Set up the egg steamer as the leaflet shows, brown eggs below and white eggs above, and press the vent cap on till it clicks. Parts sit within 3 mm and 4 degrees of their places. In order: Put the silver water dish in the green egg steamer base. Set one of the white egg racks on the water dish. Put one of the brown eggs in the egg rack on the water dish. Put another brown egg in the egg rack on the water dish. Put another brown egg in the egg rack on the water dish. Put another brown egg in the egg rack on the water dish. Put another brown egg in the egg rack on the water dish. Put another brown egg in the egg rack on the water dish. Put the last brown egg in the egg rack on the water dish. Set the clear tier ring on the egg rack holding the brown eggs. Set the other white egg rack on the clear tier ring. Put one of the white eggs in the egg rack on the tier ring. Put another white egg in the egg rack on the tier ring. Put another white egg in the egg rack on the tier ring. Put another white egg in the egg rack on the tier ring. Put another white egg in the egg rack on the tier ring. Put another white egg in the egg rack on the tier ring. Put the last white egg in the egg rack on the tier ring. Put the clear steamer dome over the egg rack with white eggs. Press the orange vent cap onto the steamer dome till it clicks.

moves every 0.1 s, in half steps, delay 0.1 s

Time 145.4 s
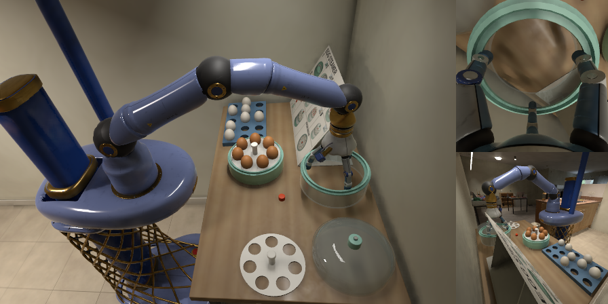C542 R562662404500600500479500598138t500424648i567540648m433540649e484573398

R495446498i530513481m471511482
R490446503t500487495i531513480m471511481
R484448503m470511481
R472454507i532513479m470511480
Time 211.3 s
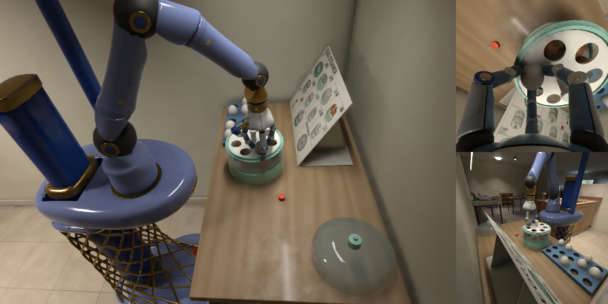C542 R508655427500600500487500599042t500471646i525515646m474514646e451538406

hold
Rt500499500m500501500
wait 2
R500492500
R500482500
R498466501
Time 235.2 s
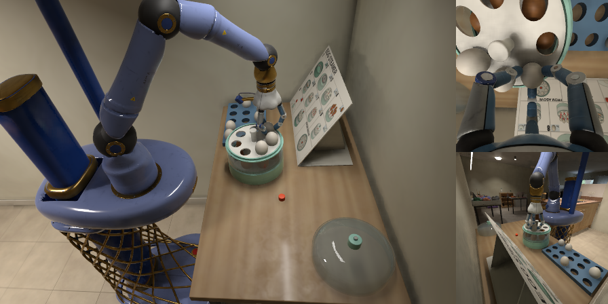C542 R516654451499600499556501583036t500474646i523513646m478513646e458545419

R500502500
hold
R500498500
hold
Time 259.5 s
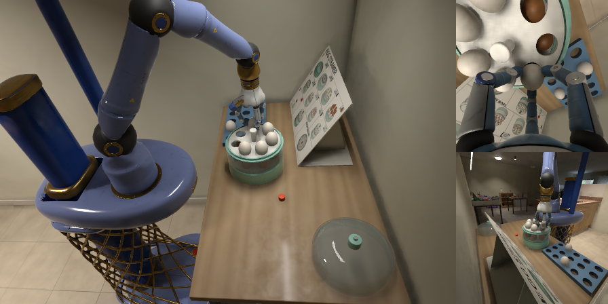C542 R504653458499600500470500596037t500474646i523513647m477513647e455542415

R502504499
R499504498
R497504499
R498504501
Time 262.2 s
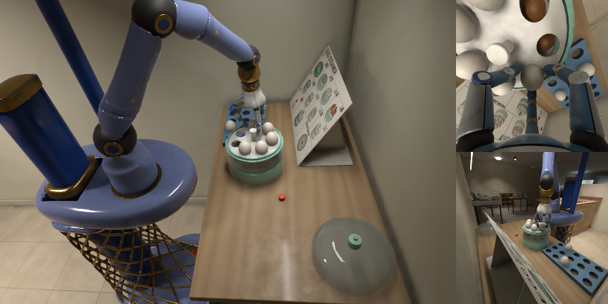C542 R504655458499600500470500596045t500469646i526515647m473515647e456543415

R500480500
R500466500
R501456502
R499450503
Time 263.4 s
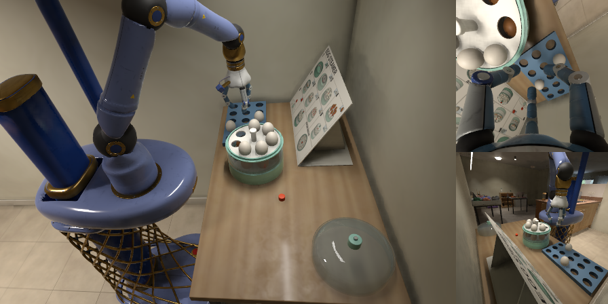C542 R491646478499600499464500593045t500469646i527515647m473515647e451542424

R456550565
R465552557502496499500
R472550544500496500500
R479546530
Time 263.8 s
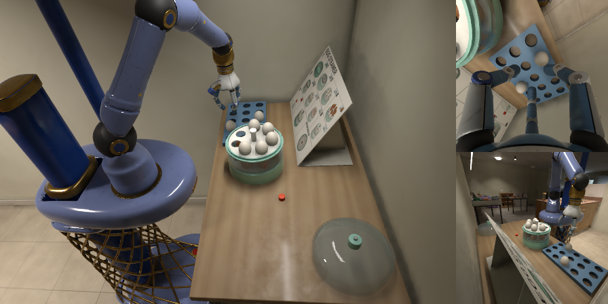C542 R482657492499600499461500592045t500469646i527515647m473515647e454548434

R487542515502498499500
R493540508
R495540504
R498532501
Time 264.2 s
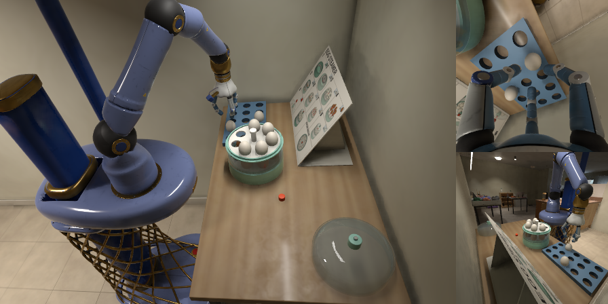C542 R480667496499600500460500592045t500469646i527515647m473515647e457553439

R500520500
R499510498
hold
hold
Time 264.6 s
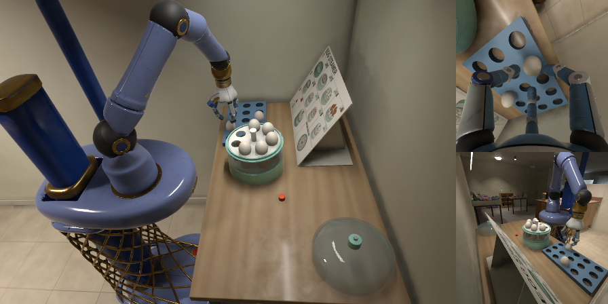C542 R480671496499600500460500592045t500469646i527515647m473515647e457554440

R500498500
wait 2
R500506500
R500514500
R500522500
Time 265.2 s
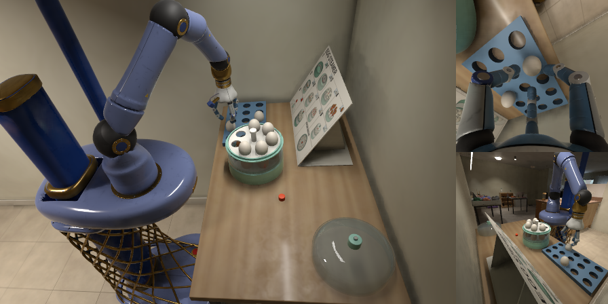C542 R480672496499600500460500592045t500469646i527515647m473515647e457554440

R499526498
R499528498
R502526499
R502522499
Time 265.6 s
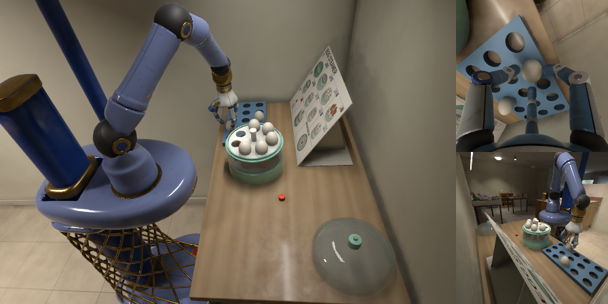C542 R479677496499600500460500592045t500469646i527515647m473515647e459557442

R500518500
hold
R500502500
hold
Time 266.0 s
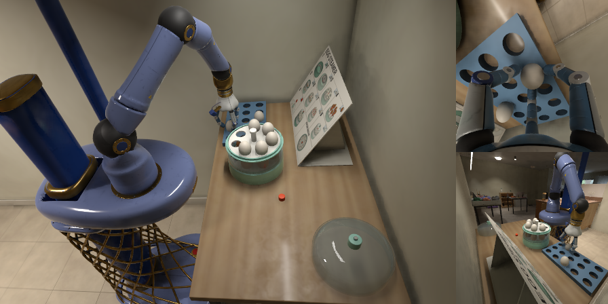C542 R480681496499600500460500592045t500469646i527515647m473515647e460559444

hold
Rt500502500i498499500m503498499
Rt500505500i496498500m505497499
Rm505497500
Rt500505500i496498500m504498500
Rt500501500i498499500m501500500
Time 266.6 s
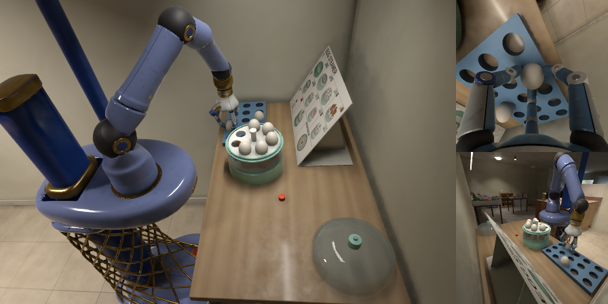C542 R480681496499600500460500592038t500473647i524514647m477513647e460559444

Rt500504499i494497498m505497498
Rt500506497i491495496m509495496
hold
hold
Rm508496497
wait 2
R499492498
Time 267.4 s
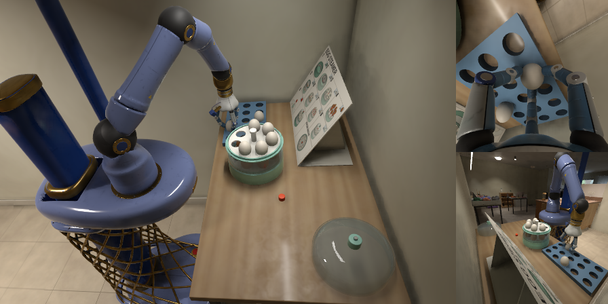C542 R480681496499600500460500592037t500474646i523514646m477513646e460559444

R497482499
R498466501
R500454500
R502448499
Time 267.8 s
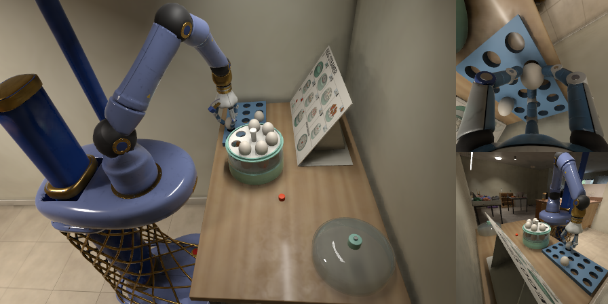C542 R479676496500600500460500592037t500474646i523514646m477513646e459557442

R501446497
R502444495
R504444489
R505444482500492500500
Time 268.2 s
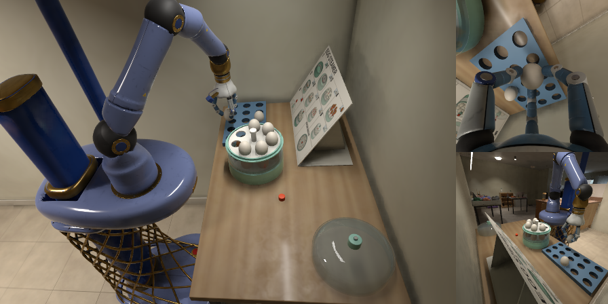C542 R480662495500600500460500592037t500474646i523514646m477513646e455549436

R507442472498482501500
R511438457499476503500
R516436446501470502500
R519434438500468500500
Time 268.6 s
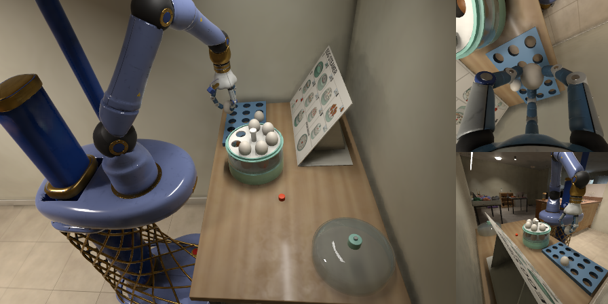C542 R482648486499600500445499583037t500474646i523513646m477513646e450542425

R519438433498468501500
R518452436498468501500
R519464438498468501500
R517476439498468501500
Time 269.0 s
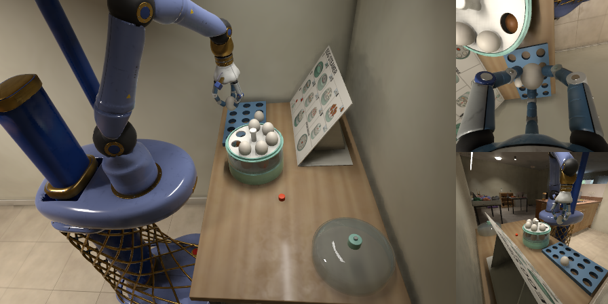C542 R486638473500600500428500569037t500474646i523513646m477513646e445537416

R518486440500468500500
R518492440500468500500
R518496440498468501500
R513506449498474501500
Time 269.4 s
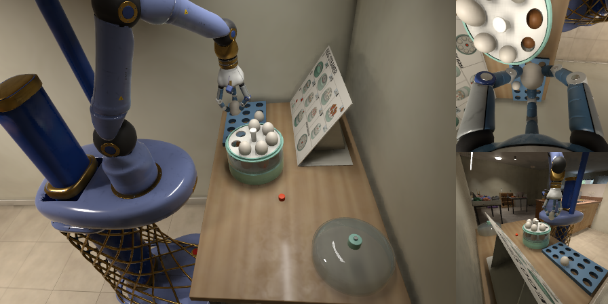C542 R490635460500600500413500550037t500474646i523513646m477513646e441534409

R510518464498480501500
R506528480
R502534490499496498500
R499536498
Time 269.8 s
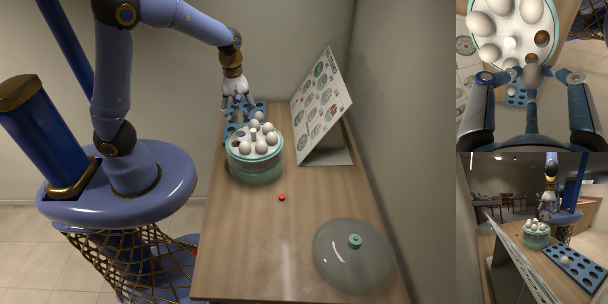C542 R492640453499600499408499538037t500474646i523513646m477513646e441534406

R498536501
R500536500
R500534500
R500530500
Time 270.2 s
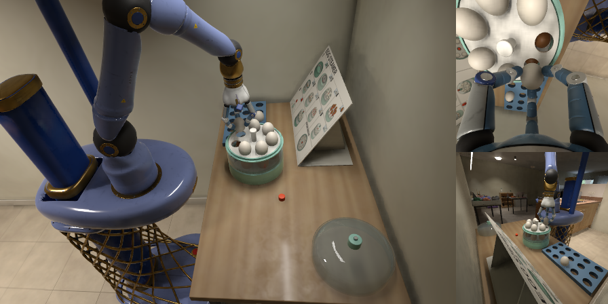C542 R492649453499600499407500538037t500474646i523513646m477513646e447537407

R500522500
hold
R500502500
hold
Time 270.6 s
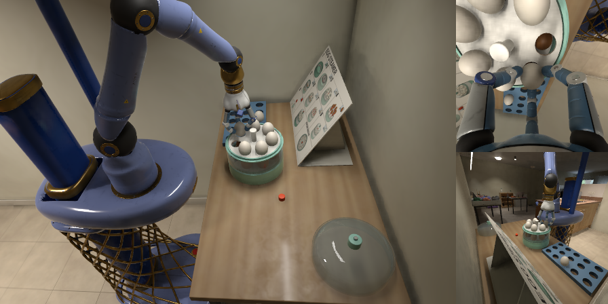C542 R492652453500600499408500538037t500474646i523513646m477513646e449538407

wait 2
R500500500503500501500
R500502500
R501504497503502501500
R499506498
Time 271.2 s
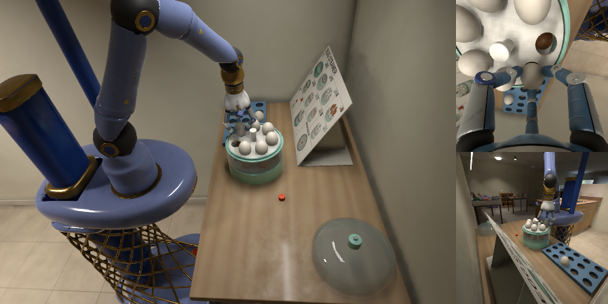C542 R492653453499600500408499538037t500474646i523513646m477513646e450538407

R500504500
R500504500
R500504500
R500504500
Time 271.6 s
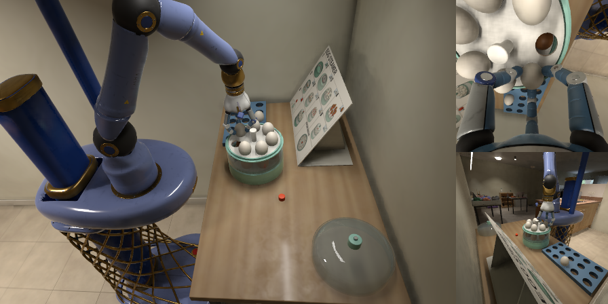C542 R492654453499600501408499539037t500474646i523513646m477513646e450538407

hold
R500502500
R500504500
R500498500
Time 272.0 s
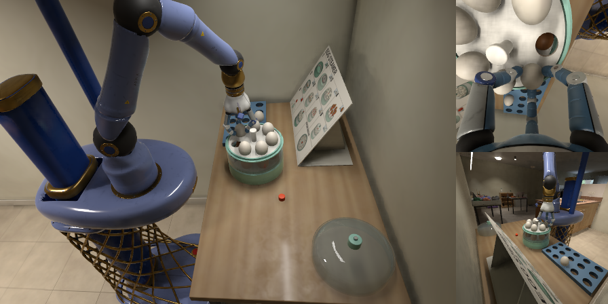C542 R492655453499600501408499539037t500474646i523514646m477513646e451538407

R500498500
hold
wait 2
Rt500505499i493495497m508495496
Rt500504499i494495498m507496497
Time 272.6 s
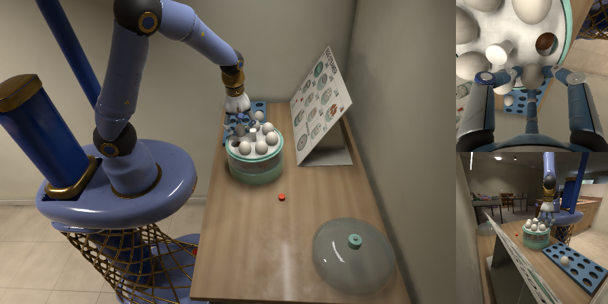C542 R492655453499600501408499539037t500474646i523514646m477513646e451538407

Rt500502499i497498499m503498499
Rt500500499i500501500m500501500
Rt500499500i501501500m499501501
Rt500498500i501501500m498501500
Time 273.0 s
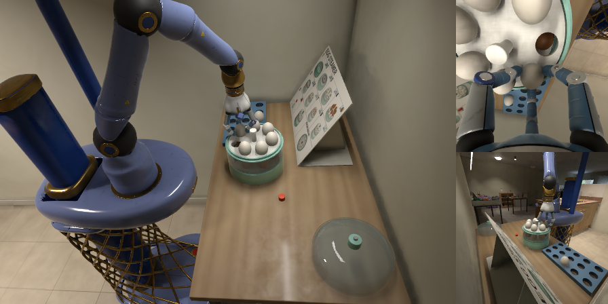C542 R492655453499600501408499539041t500472646i525514646m476514646e450538407

Ri501501500m498501500
Ri501501500
hold
Rm499501500
Rt500499500i501500500m499501500
Rm499501500
Rt500498500
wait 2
R500494500
R500484500
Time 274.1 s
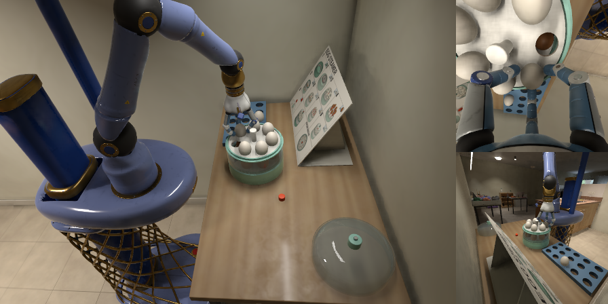C542 R492655453499600501408499539045t500469646i526515647m474515646e451538407

R499470498
R499458498
R502452504
R504452509
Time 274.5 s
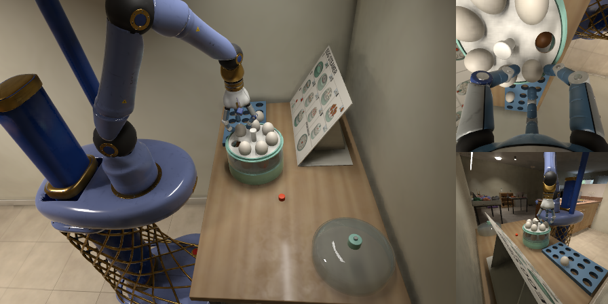C542 R492647453499600501408499539045t500469646i526515647m474515646e445535406

R512468530
R520490555
R527506576
R530510585
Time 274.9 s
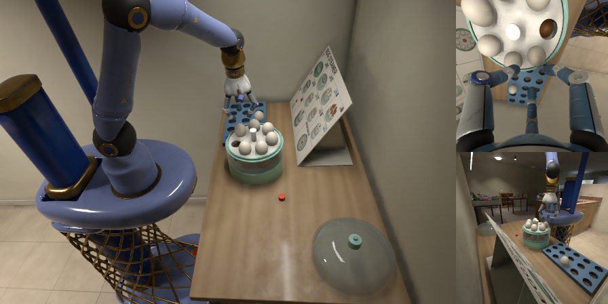C542 R494642460499600501408499539045t500469646i526515647m474515646e447537408

R532514589
R531518587499500498500
R528528586
R525538585
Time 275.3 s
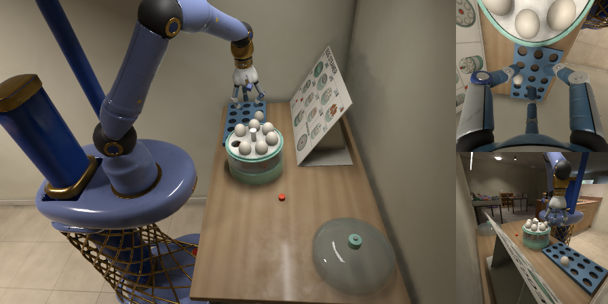C542 R501645479499600500408499539045t500469646i526515647m474515646e460546419

R526542583
R527544580
R525544570501500497500
R521542558
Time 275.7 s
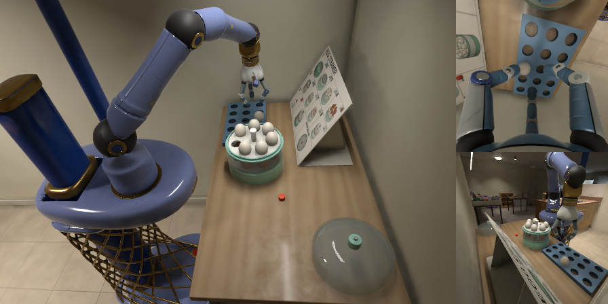C542 R507654497498600499408499539045t500469646i526515647m474515646e468560433

R517542541
R510542526
R504542513
R503542507
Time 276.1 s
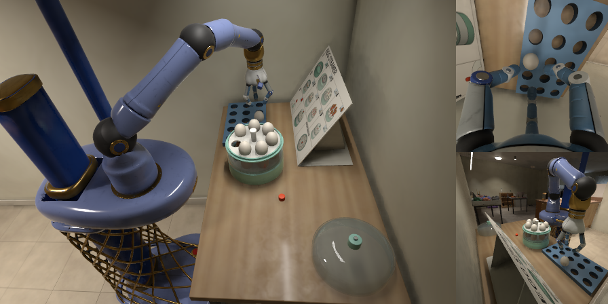C542 R511663507499600499408499539045t500469646i526515647m474515646e472571442

R501534502
R500522500
R500512500500500500500
R500504500
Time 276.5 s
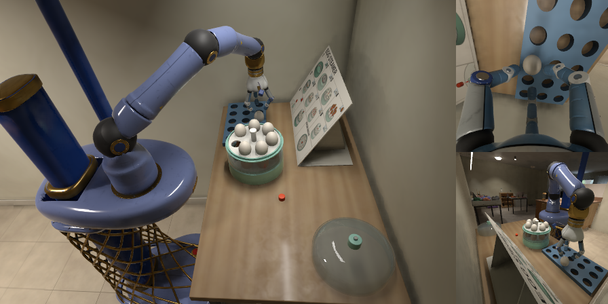C542 R511670508499600500408500539045t500469646i526515647m474515646e473575444

hold
hold
hold
R500506500
R500514500
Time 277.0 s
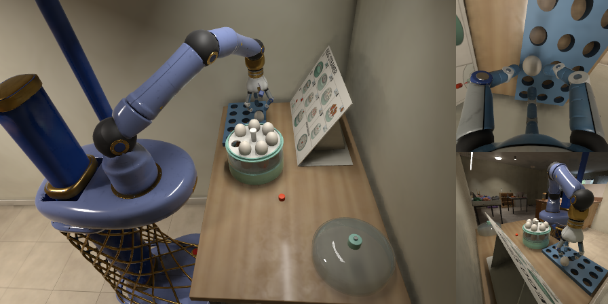C542 R511671508499600499408500539045t500469646i526515647m474515646e473576444

R500522500
R499526498
R499528498
R501528497
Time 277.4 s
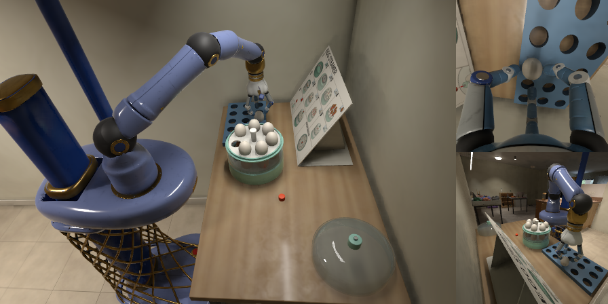C542 R511676508499600499408500539045t500469646i526515647m474515646e474578444

R502522499
R499516498
R499508498
R500502500
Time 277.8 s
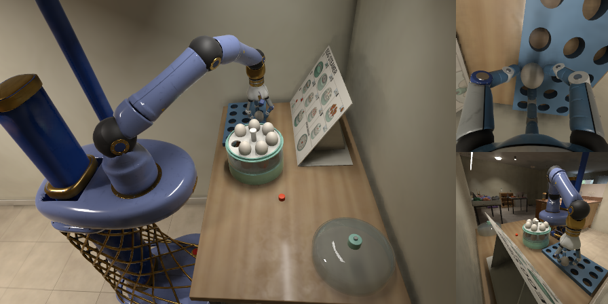C542 R511681507499600499408500539045t500469646i526515647m474515646e475581445

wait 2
Rt500502500i498499500m502499500
Rt500504500i496498500m504498500
Ri496498500
Rt500504500i496498500m504498500
